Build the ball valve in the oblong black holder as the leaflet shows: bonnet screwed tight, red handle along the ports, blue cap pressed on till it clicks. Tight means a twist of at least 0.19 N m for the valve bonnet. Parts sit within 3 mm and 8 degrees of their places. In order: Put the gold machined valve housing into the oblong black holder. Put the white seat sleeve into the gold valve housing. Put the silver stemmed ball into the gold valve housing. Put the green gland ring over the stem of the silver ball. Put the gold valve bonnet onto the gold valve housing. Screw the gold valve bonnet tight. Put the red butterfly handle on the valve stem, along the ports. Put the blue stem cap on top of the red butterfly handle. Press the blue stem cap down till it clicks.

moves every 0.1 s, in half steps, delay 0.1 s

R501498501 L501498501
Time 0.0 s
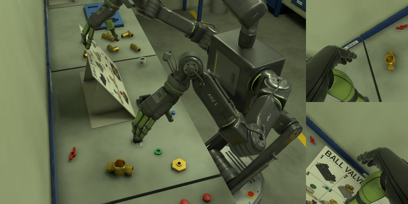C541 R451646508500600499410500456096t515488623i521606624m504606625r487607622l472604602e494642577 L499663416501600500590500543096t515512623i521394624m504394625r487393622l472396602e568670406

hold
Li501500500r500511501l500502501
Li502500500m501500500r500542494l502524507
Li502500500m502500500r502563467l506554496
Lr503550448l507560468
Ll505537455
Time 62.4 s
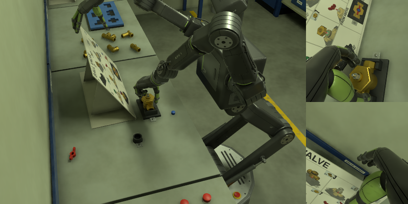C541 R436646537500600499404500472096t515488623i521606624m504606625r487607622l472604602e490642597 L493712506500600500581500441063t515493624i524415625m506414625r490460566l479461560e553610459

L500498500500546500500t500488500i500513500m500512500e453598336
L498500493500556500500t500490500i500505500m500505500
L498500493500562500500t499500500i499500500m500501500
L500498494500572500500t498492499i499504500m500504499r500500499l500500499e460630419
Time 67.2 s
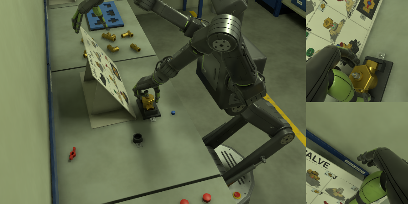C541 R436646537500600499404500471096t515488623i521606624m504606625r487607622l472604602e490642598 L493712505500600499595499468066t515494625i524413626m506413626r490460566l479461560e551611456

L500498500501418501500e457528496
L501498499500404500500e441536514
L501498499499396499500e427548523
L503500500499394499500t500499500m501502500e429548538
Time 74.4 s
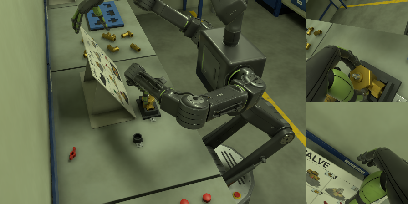C541 R436646537500600499404500472096t515488623i521606624m504606625r487607622l472604602e490642598 L492712506499600500454500411046t515484624i523423625m506424625r490460562l479461555e526662429

L503500500500608500500r500500497l500500498
L503498497499608501500e451510588
L503500497497608500500i499512498r500499497l500499498e462494588
L501500499497608500500e471490585
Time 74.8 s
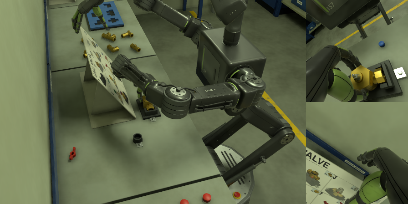C541 R436646537500600499404500471096t515488623i521606624m504606625r487607622l472604602e490642598 L492712507500600501404500473045t515485624i523424625m507425625r490460559l479460553e516664448

L501498499499608501500e479474581
L501498499499586501500t500489498i500507499m499506498e493462561
L501498499499542501500t500499500i500501500m500501500r500500501l500500501
L501498499499506501500t500502500i500498500m500498500
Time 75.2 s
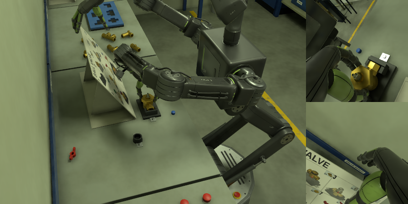C541 R436646537500600499404500471096t515488623i521606624m504606625r487607622l472604602e490642598 L492712507501600501405500532047t516486624i524423625m506424626r491459558l479460552e513659459

L500500497499484501500t499504500i500496500m500496500
L501500499499460501500t499508500i500491500m500490500r500501502l500500501e505498483
L504498498500428500500i500491500m500489500r500500503l500500502
L503498497500402500500t500504500i500494500m500493500r500500504e520496437
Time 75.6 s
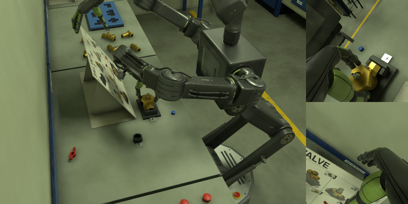C541 R436646537500600499404500472096t515488623i521606624m504606625r487607622l472604602e490642598 L492712507500600500400500501063t515493625i524415626m507414626r491460560l478460554e514659455

L503498497500394500500m500498500r500500504l500500502
L503496497501392501500r499500504e533512411
L503496497501392501500l500500502
L503498497501392501500r500500502e553488416
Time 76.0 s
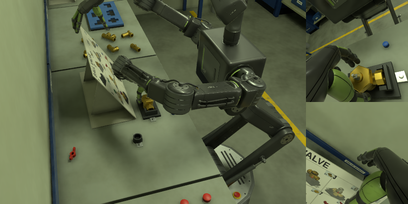C541 R436646537500600499404500471096t515488623i521606624m504606625r487607622l472604602e490642598 L492712506500600500430500428066t515494624i524413626m507412626r490460565l478460556e522659437

L503498500501392501500l500500502e562466427
L503498500501392501500
L503498500501392501500e565434462
L503496500501396501500l501501502
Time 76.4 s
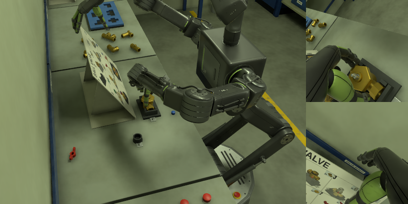C541 R436646537500600499404500472096t515488623i521606624m504606625r487607622l472604602e490642598 L492713506500600499505499400066t515494624i524413626m507412626r490460566l478460558e535649425

L504496501501402501500e557380533
L504498504501410501500
L503498503500422500500
L503496500499432501500
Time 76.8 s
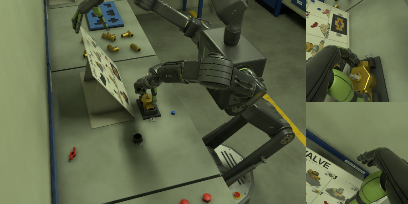C541 R436646537500600499404500472096t515488623i521606624m504606625r487607622l472604602e490642598 L493713506501600500567499425066t515494624i524413626m507412626r490460566l479461560e546620441

L503496497499452501500
L501496496500478500500
L501500496
hold
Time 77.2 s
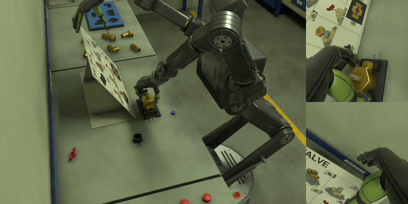C541 R436646537500600499404500472096t515488623i521606624m504606625r487607622l472604602e490642597 L493712506501600500581499442066t515494624i524413626m507412626r490460566l479461560e552609460

hold
hold
hold
hold
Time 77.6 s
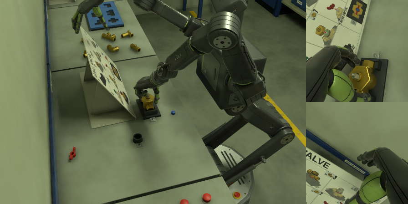C541 R436646537500600499404500472096t515488623i521606624m504606625r487607622l472604602e490642598 L493712506501600500581499442066t515494624i524413626m507412626r490460566l479461560e552609460

L503496500
hold
L503498500
hold
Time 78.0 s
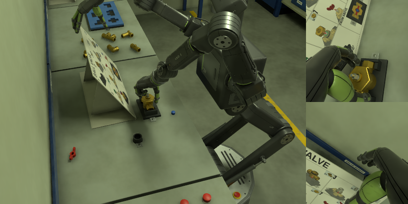C541 R436646537500600499404500472096t515488623i521606624m504606625r487607622l472604602e490642598 L493712506501600500581499442066t515494624i524413626m507412626r490460566l479461560e552609460

hold
L503500500500526500500t500491500i500509500m500510500e474546405
L501500499500550500500t500488500i500511500m500512500
L495500487501558501500t500489500i500511500m500512500
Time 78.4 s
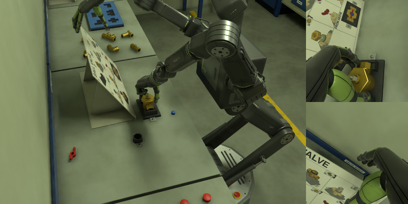C541 R436646538500600499404500472096t515488623i521606624m504606625r487607622l472604602e490642598 L493712507501600499569499428053t516487625i524420626m507419626r490460566l479461560e547620442

L497500486501564501500t499502500m500500499
L498498493500572500500t498502500i500501500m500502499e460632419
L500498497500580500500t498494499i499505499m500506498r500500499l500500499
L504500501500592500500t500484498i498510498m500510498r500500497l500500497e449592496
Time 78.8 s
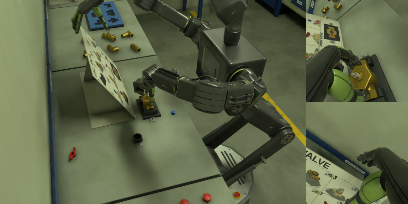C541 R436646537500600499404500472096t515488623i521606624m504606625r487607622l472604602e490642598 L491712505500600499522499403050t515487625i524421626m506421625r490460566l479461560e538648422

L506500500500602500500t501480497i499513498m500512497l501500497
L506500500500608500500r500500497e435556549
L507500498500608497500r500500497l501499497
L506500497499610499500t502484497i498513498e438524582
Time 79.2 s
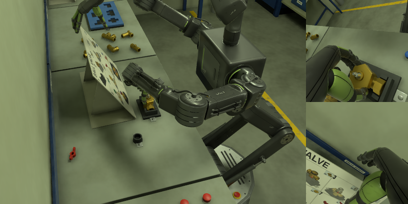C541 R436646537500600499404500472096t515488623i521606624m504606625r487607622l472604602e490642598 L491712506499600500447500415045t513483624i525422625m506423625r491460562l479461556e525661431

L506500497499610499500t504484497r500500497l500500498
L506500497499608499500r500500497l500500498e455510587
L504500496497608500500e465494588
L504500496499608501500e473488582
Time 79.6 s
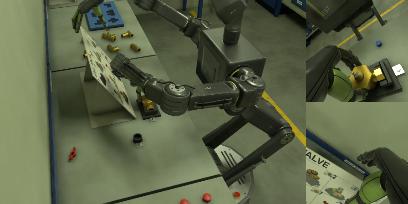C541 R436646537500600499404500472096t515488623i521606624m504606625r487607622l472604602e490642598 L492712506500600501402500481045t513484624i524423625m506424625r491460559l479460553e515663449

L503500497497606500500t504485498i499509499m500508499r499499499l500500499e485474576
L501500496497570500500t501493500i500503500m500503500r500500499
Lt499500500i500499500m500499500r500500501l500500501
L501500496497496500500t500502500i500497500m500497500l500500501
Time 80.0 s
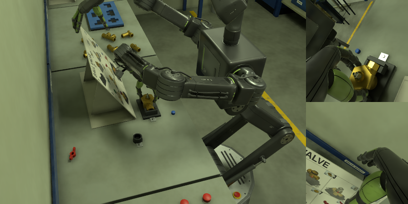C541 R436646537500600499404500472096t515488623i521606624m504606625r487607622l472604602e490642597 L492712507500600501405500531047t513486624i524423626m505423625r491460558l479460553e513660458

L501500496497480500500t501504500i500495500m500495500r500500501e503494497
L501500499499446501500t502508500i500491500m501490500r500500502l500500502
L503498500499408501500t503508500m501490500r500500504l500500503e515498448
L503498500499390501500t502505500m501494500l500500503
